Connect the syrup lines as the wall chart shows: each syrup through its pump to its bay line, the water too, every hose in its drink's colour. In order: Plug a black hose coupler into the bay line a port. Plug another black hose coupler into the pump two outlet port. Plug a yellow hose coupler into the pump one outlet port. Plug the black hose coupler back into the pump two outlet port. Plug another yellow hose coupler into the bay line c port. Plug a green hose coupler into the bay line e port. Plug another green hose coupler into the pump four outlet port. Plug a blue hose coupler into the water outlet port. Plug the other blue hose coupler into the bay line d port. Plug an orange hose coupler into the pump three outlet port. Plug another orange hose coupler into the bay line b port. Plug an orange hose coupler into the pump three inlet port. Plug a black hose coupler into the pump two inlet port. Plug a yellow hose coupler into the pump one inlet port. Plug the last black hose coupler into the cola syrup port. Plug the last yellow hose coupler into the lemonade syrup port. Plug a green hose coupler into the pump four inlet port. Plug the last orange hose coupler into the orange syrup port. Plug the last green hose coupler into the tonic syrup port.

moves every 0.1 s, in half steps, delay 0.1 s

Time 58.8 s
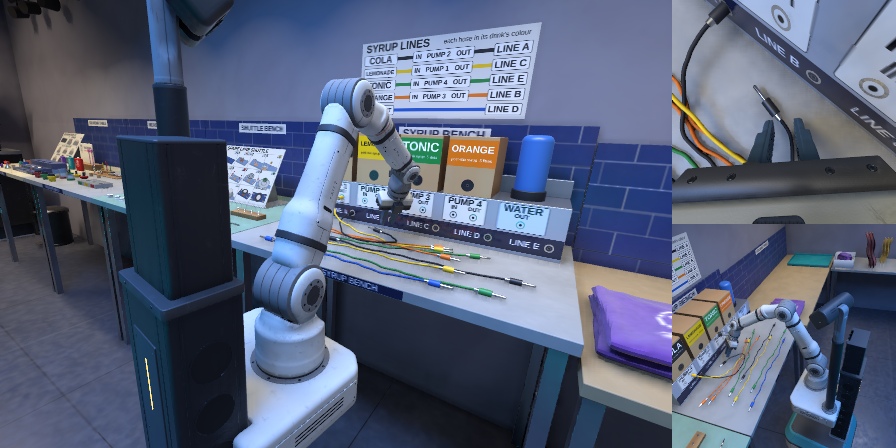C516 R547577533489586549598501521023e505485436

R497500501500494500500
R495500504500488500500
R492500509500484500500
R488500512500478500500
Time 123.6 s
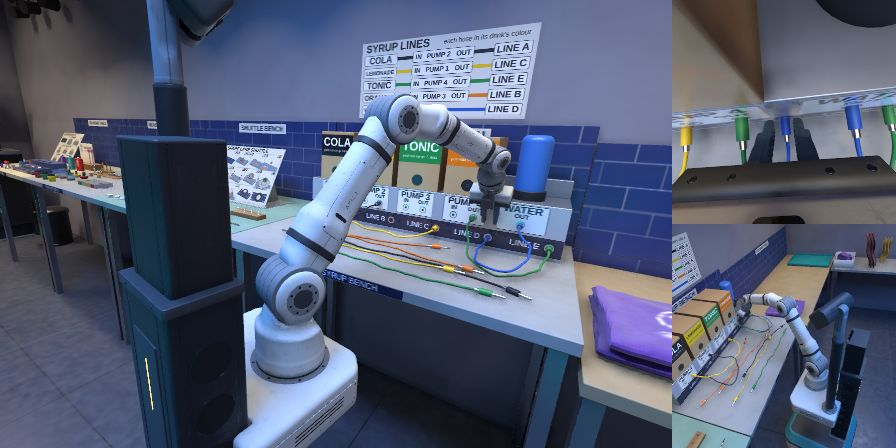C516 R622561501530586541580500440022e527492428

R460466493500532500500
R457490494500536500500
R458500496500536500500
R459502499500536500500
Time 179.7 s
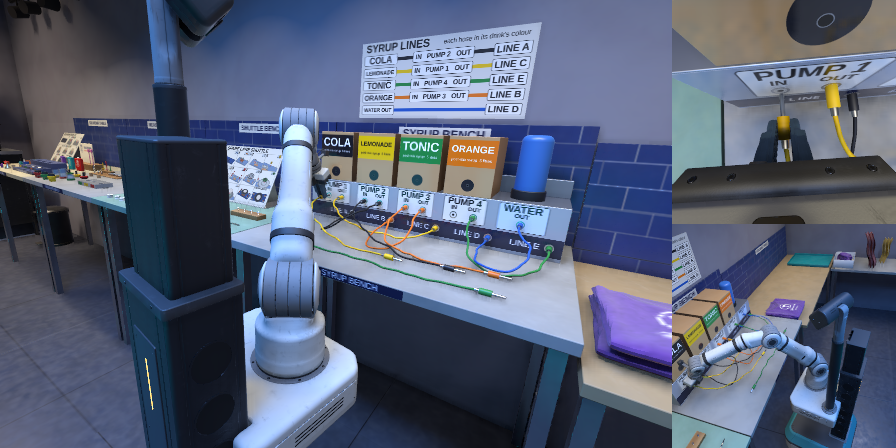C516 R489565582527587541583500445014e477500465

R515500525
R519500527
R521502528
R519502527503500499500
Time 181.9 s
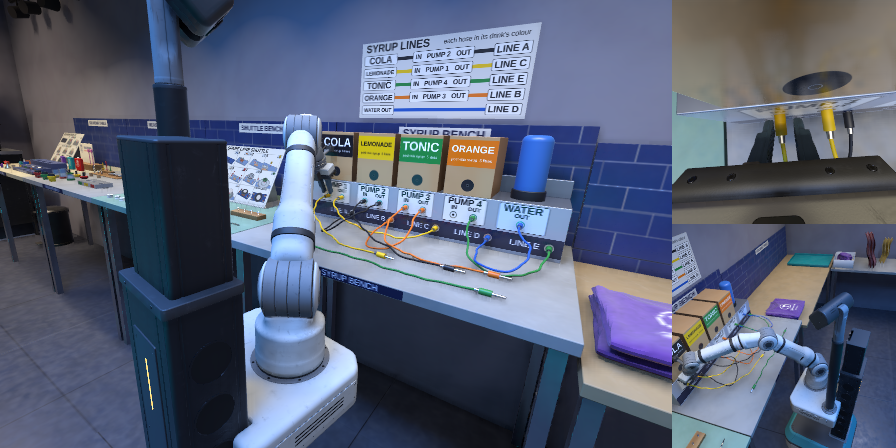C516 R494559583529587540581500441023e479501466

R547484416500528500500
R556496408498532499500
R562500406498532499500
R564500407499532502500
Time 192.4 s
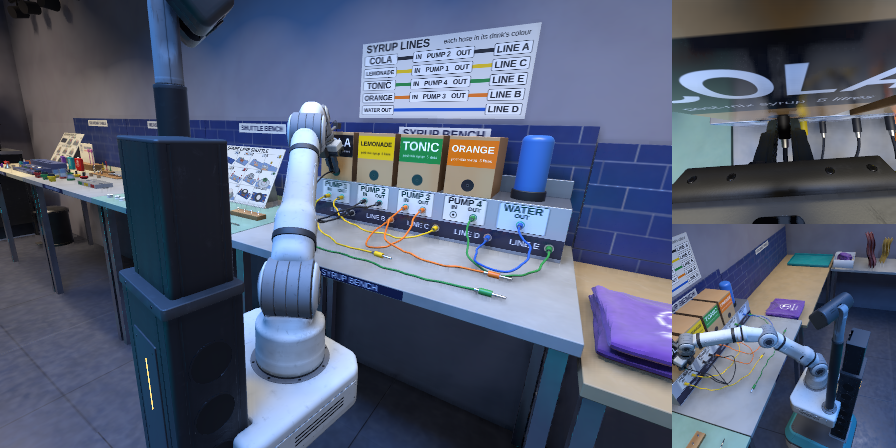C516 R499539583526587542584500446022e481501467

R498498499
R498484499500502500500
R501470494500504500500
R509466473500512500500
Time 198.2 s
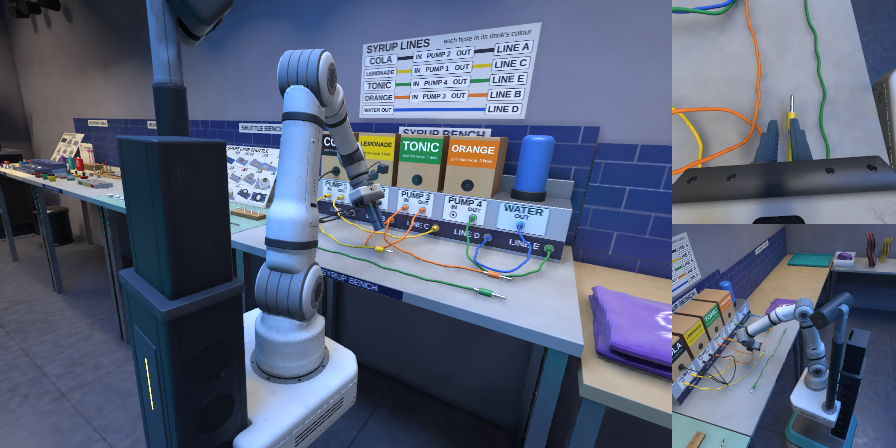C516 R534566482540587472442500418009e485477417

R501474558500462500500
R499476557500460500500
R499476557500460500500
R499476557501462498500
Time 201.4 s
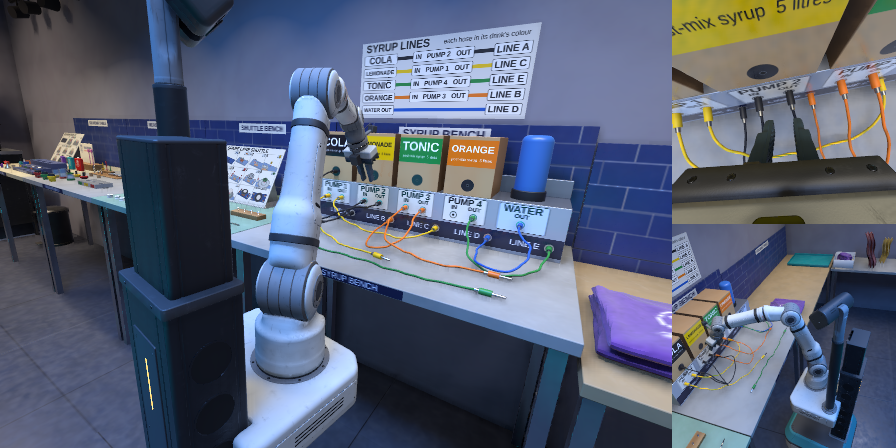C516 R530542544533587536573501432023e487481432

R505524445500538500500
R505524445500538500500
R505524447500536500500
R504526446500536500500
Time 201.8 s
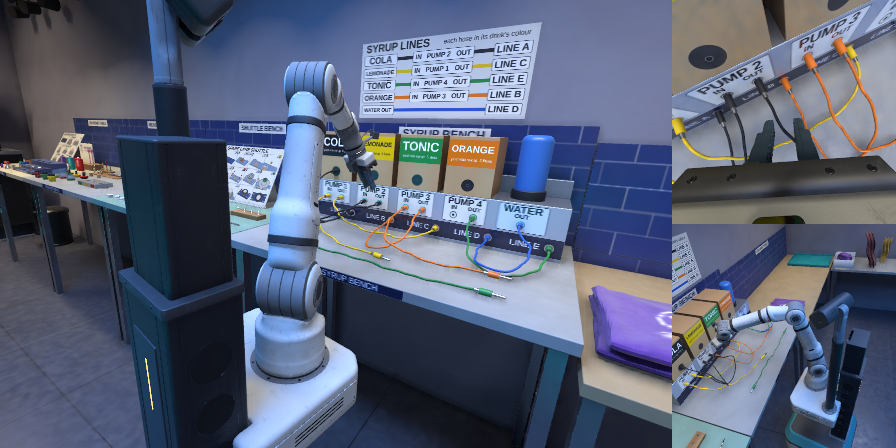C516 R531547533541587527554501416023e486479428

R504526446498538499500
R504524446498538499500
R504524446500536500500
R503524444499536502500
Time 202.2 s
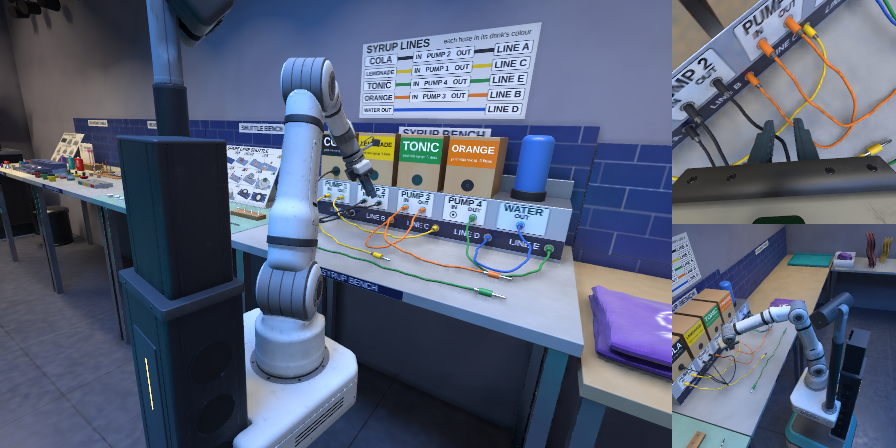C516 R532553521548587513526500403023e485478424

R503524444499538502500
R502526445500538500500
R502526445500538500500
R502524445498536499500
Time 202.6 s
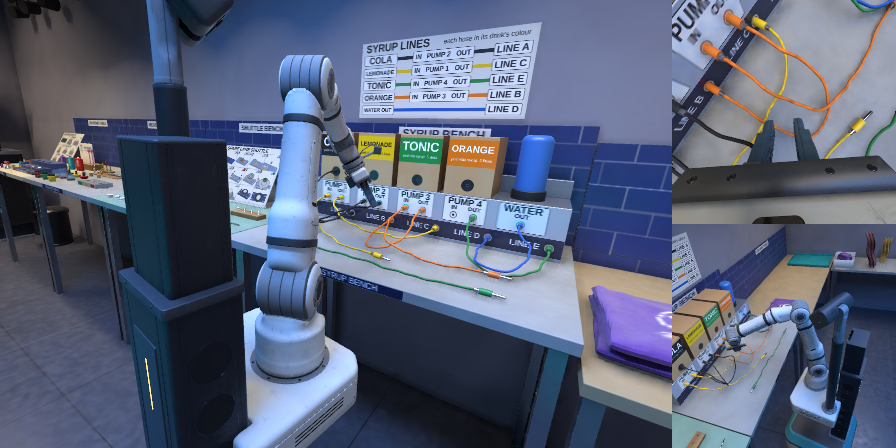C516 R532559509549587500499501400023e484478422

R502524445498536499500
R500526444500538500500
R500526444499538502500
R501524447499536502500
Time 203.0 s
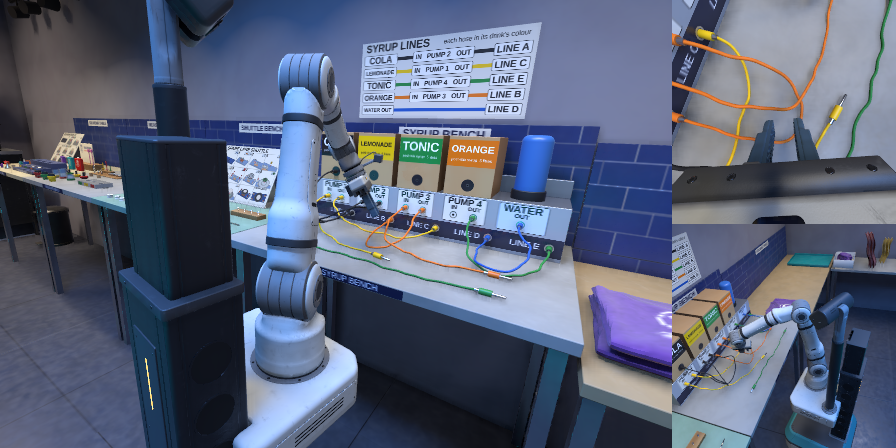C516 R533564497548587486471500404023e485477421

R499524446500536500500
R499524446500538500500
R499524446500536500500
R498526448500536500500
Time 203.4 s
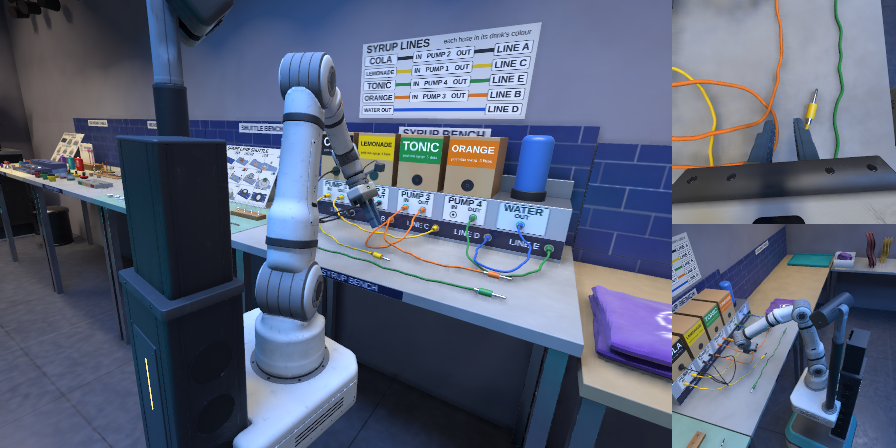C516 R533569485542587474446500416023e485477420

R498524452500534500500
R500522461499528502500
R500524472499518502500
R498526483500510500500
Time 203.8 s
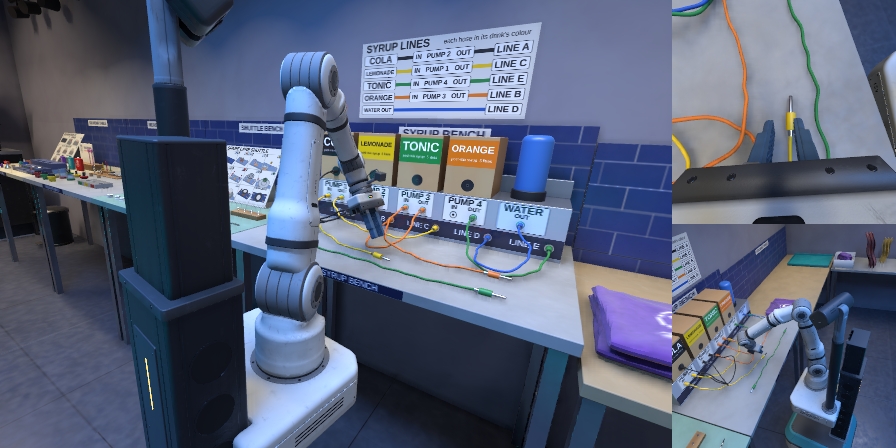C516 R533575476534587465429500430023e487477420

R500518493
R501506498498502499500
hold
R499500502500500500500
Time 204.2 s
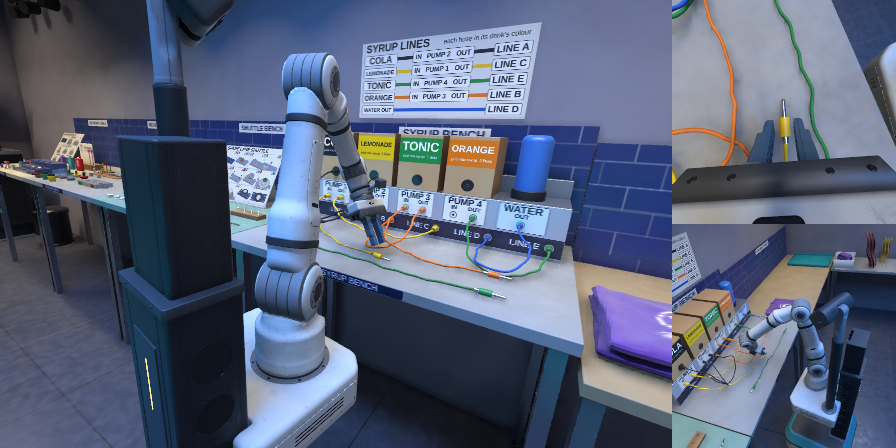C516 R533578474534587463426500432023e487478421

hold
R501510498
R501522498
R501532498
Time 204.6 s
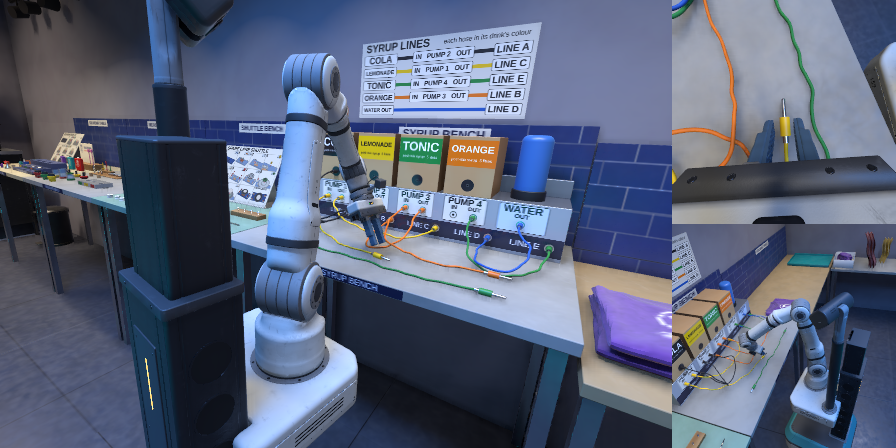C516 R533579474534587463427500432023e487478422

R500534500
R501532498500502500500
R501526498
hold
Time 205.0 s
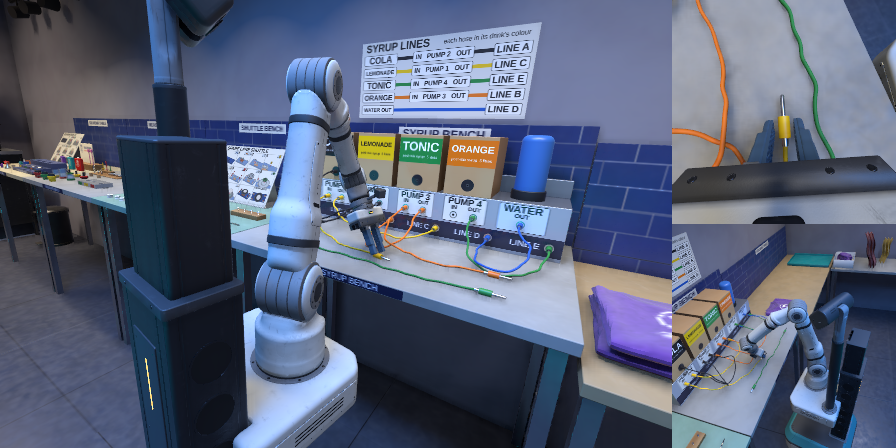C516 R533586474533587463426500433023e489479426

R500504500
R500500500
R500500500500500500477
hold
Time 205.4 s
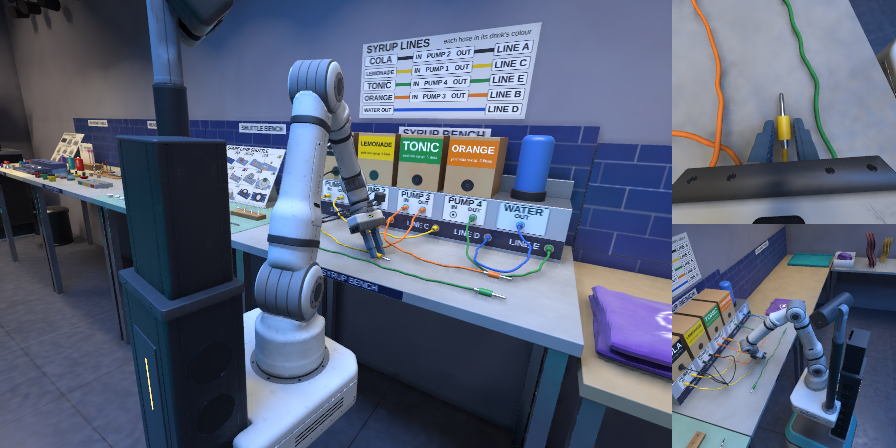C516 R533587474533587463426500433023e489479426

hold
hold
hold
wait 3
R500482500
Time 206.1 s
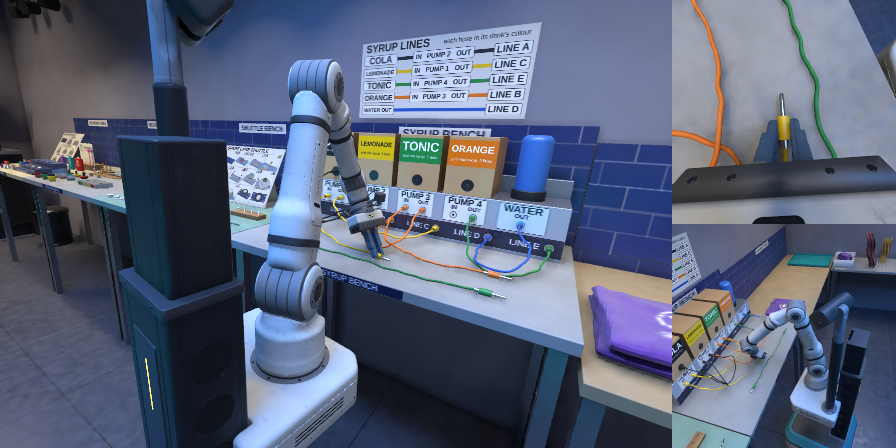C516 R533587474533587463426500433014e489479426

R500462500
R500438500
R500422504500496500500
R500416521500486500500
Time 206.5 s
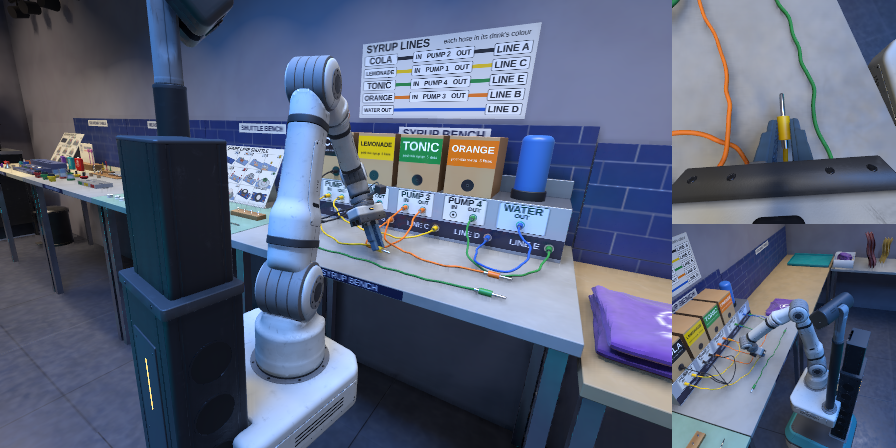C516 R533578474533587463426500432014e487477420

R501424538500474500500
R503446550500466500500
R501466554500462500500
R500476556500462500500
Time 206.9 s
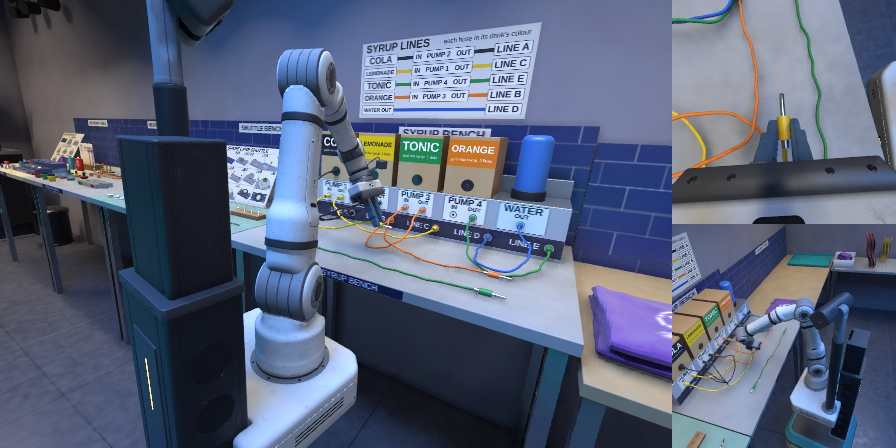C516 R533564481539587470439500421014e485477417

R500478556500462500500
R501478554500462500500
R500478556500462500500
R500476556500462500500
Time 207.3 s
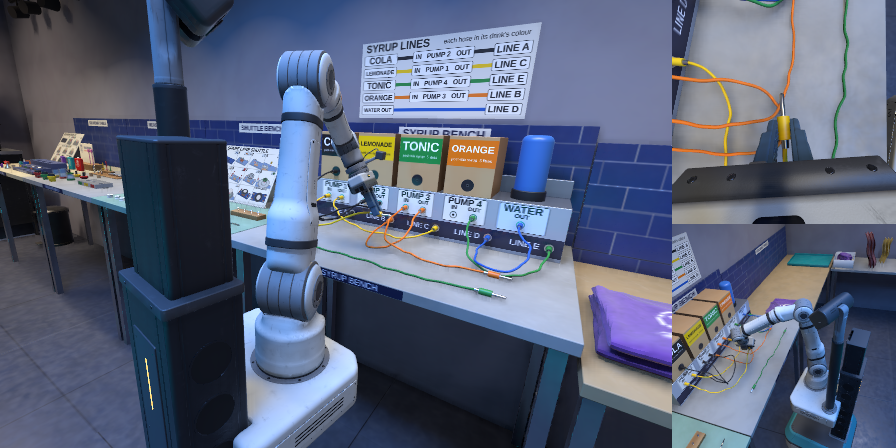C516 R533559494546587483467500406014e484477419

R500478556500462500500
R498478555501462498500
R497476556503462499500
R497476556502462501500
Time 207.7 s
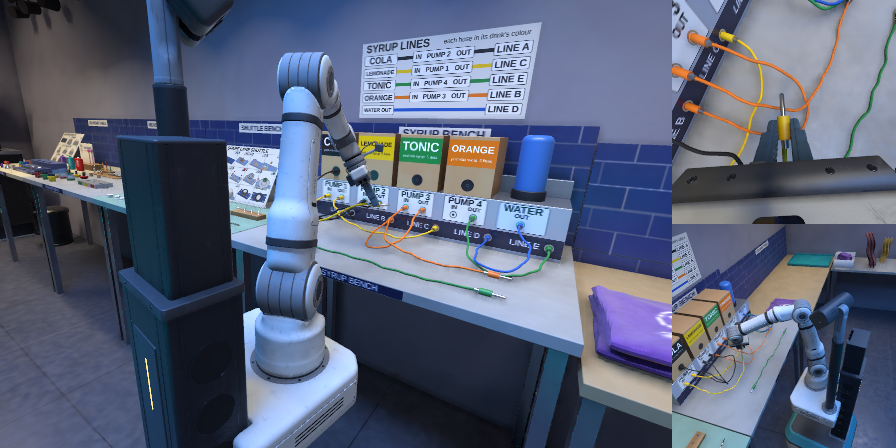C516 R533554506550587497494500400014e484477421

R500476556500464500500
R500478556500464500500
R497478556500462500500
R495476555500462500500
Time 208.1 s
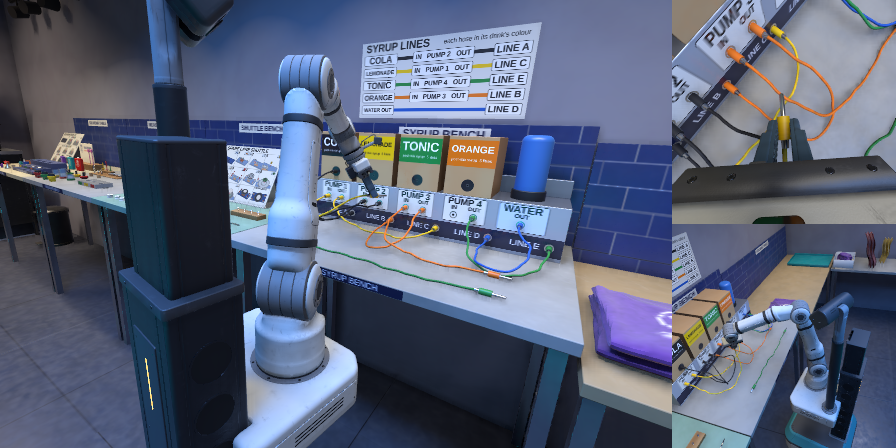C516 R532549519548587510522500402014e485478424

R495478555502462501500
R496478554502462501500
R496478554500462500500
R495476555500462500500
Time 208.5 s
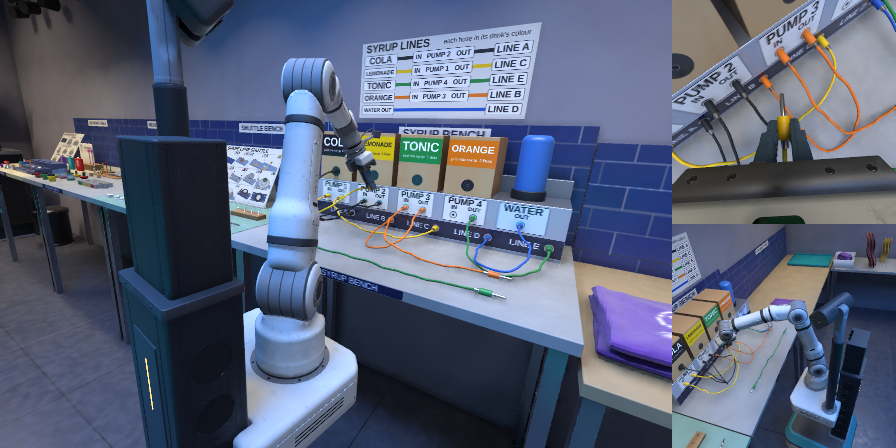C516 R531545529544587522545500411014e485479426

R495478555500462500500
R495478555503462499500
R494478554503462499500
R495480548500466500500
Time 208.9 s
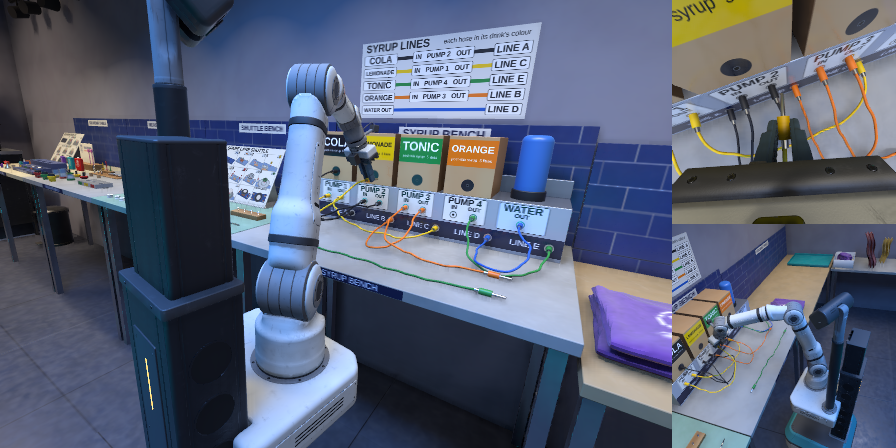C516 R530540541536587534568500427014e487480431

R496484542500472500500
R496498530500480500500
R497510517502488501500
R499512506502494501500
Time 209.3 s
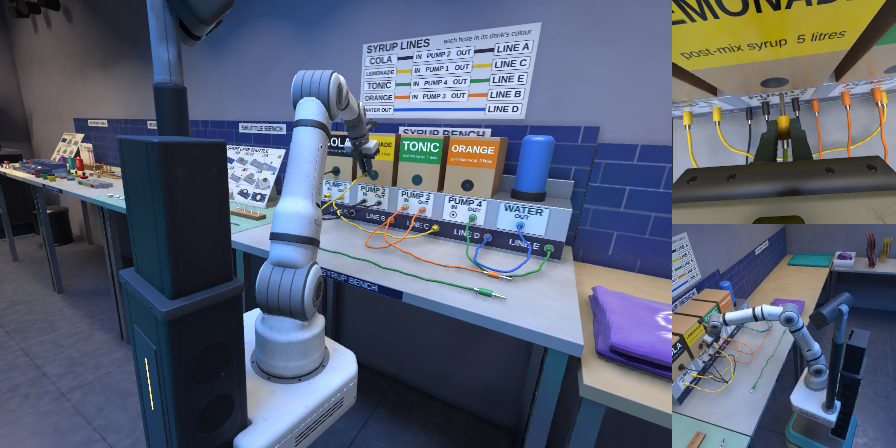C516 R529538550528587541583500444014e489482436

hold
hold
hold
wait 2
R505502512497500501500
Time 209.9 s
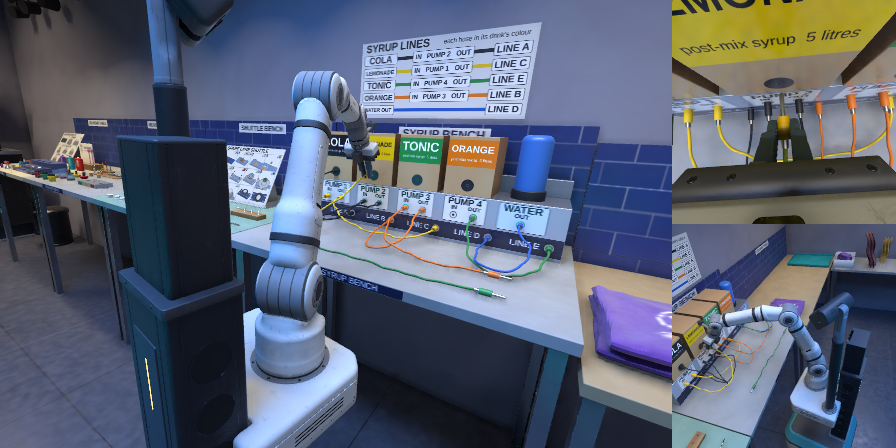C516 R529539551527587542583501445014e489482436

R508502521496500502500
R513504526
R515500522
R518500525
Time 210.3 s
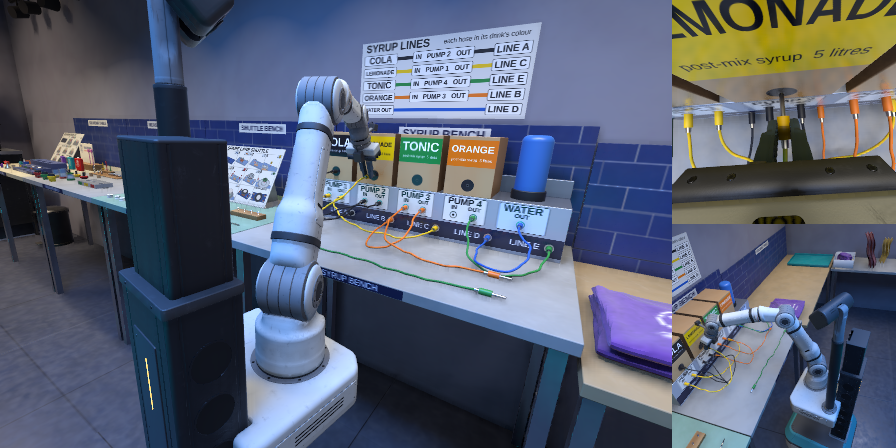C516 R531539555526588540583501445014e491485442

R520500530
R520500530
R520502530
R515502522
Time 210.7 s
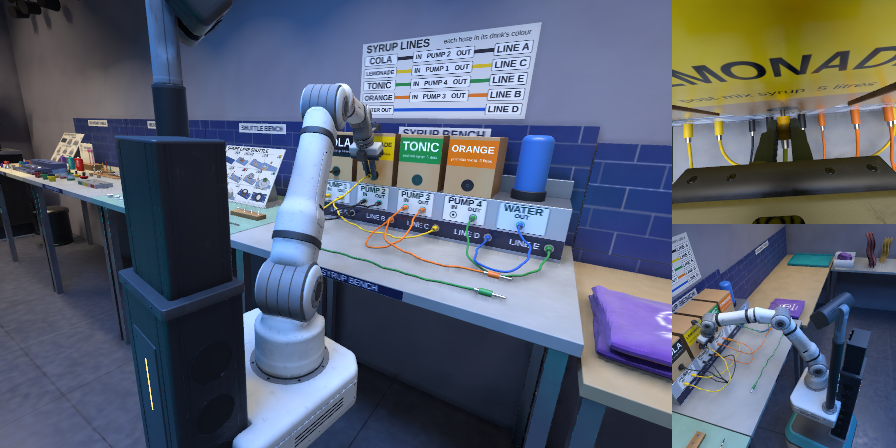C516 R534539559525588539583501445014e493488446

hold
R502500504
R499500497
R498500496
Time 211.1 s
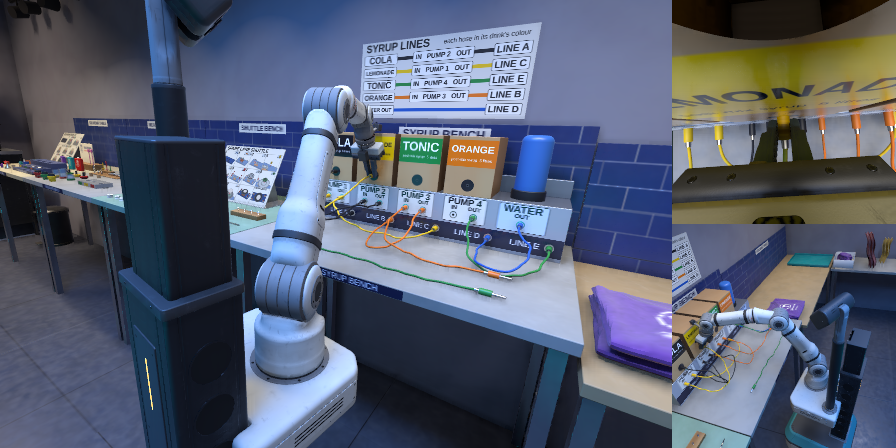C516 R535539560525588539583501445014e494489448

hold
hold
R498500496498500499514
R498500496498500499509
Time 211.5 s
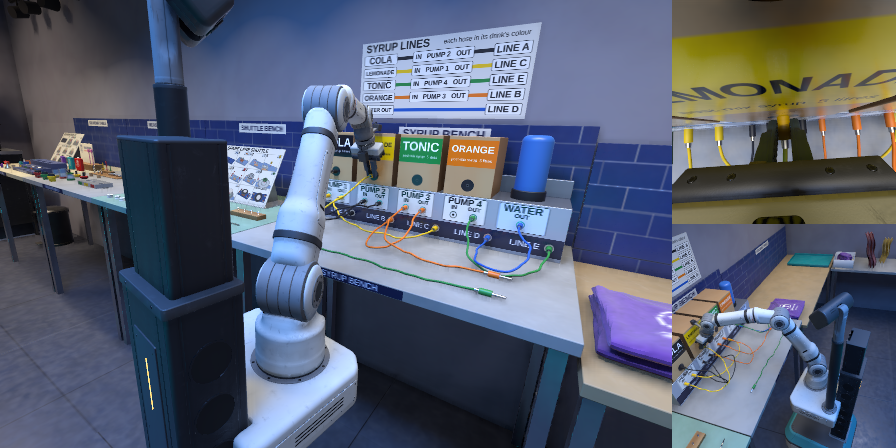C516 R535539560526588540583500445016e493488446

hold
hold
R501490498
R501474498
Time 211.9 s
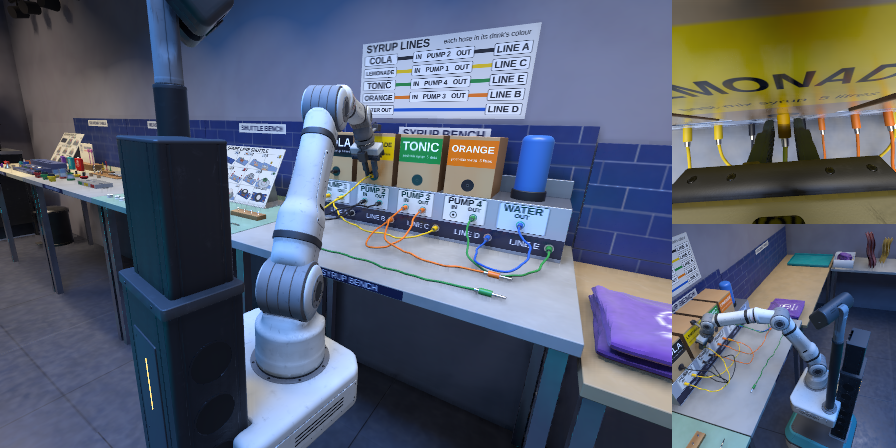C516 R534539559526588540583500445023e493488446

R507462481500506500500
R518464453500516500500
R530476425500524500500
R538498407500530500500
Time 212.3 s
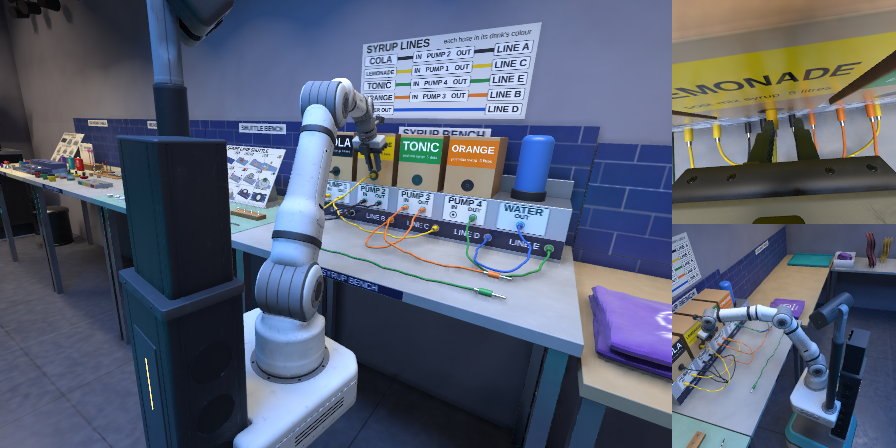C516 R538532551530588537577500437023e492484440

R542516397500534500500
R543526395500536500500
R539532398500534500500
R538536399500534500500
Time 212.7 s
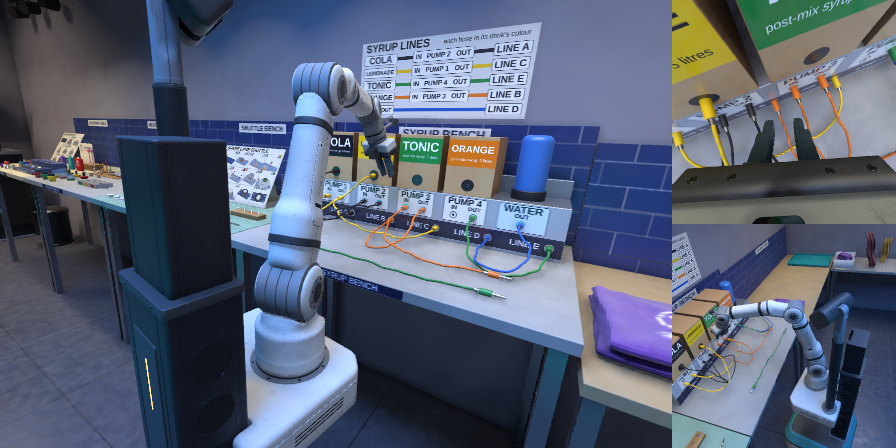C516 R547537529539588529559501419023e490479425

R541536399498534499500
R541536399498534499500
R541536399498534499500
R539534398500534500500
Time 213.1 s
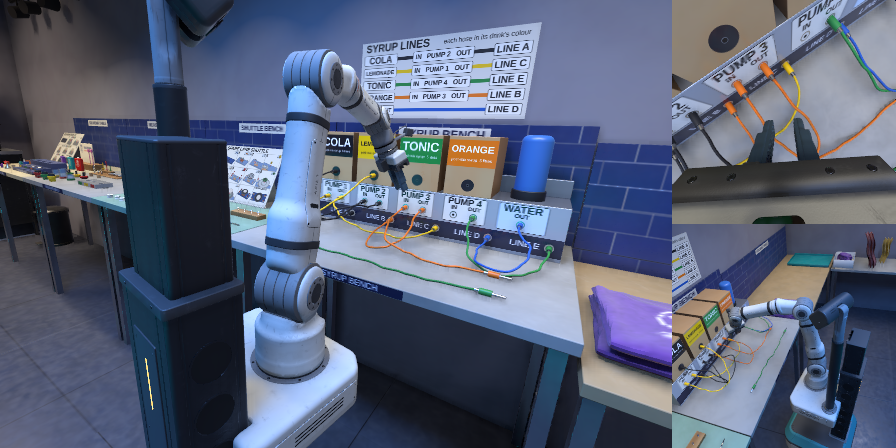C516 R555544510544587520540501408023e488477417

R539534398500534500500
R539534398498534499500
R537536397498534499500
R537536397498534499500
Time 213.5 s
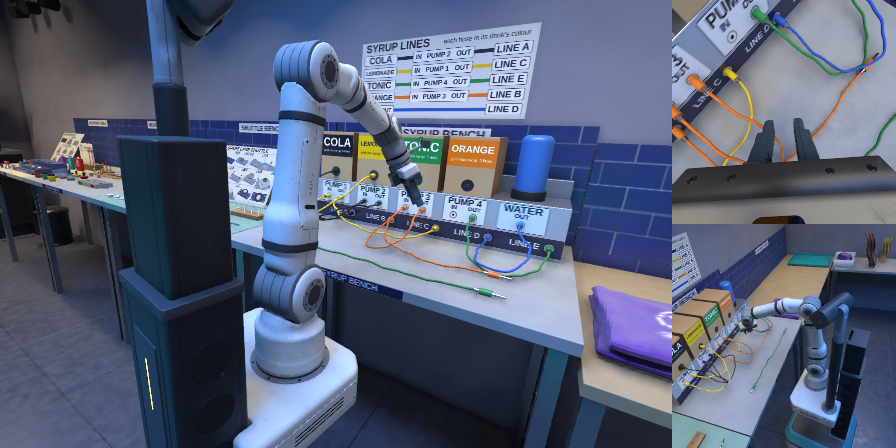C516 R564553485548587507513501401023e485475407

R539534398498534499500
R538534399500534500500
R536534398500534500500
R537534397497534501500
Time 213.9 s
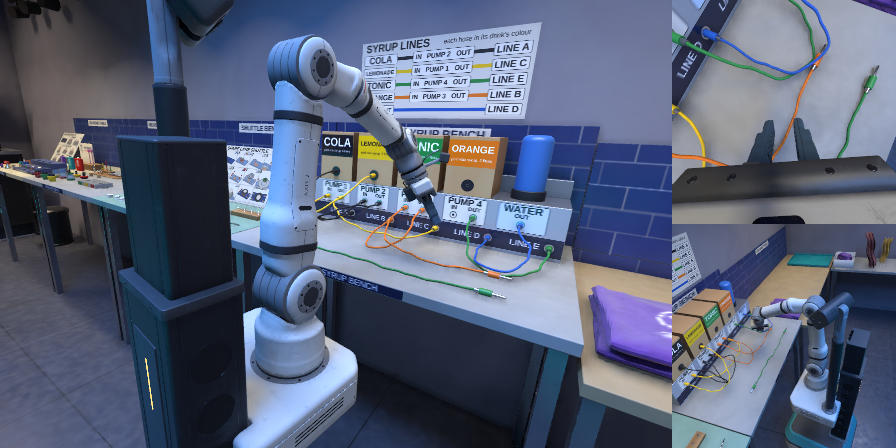C516 R573560463548587495488501401023e484475404

R539534398497534501500
R538536399498534499500
R536536398498534499500
R536534398498534499500
